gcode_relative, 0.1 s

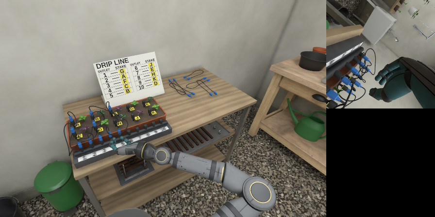R 496 82 985, 98 15 -10, -15 99 5, 18, tips 13 24 105, 17 54 105, 4 54 105. Base. Camera -22 106 1544, 71 -32 -63, -40 -91 0

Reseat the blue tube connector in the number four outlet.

G91 G1 X10.2 Y3.2 Z-10.3 A0.0 B0.0 C0.0 S18.1
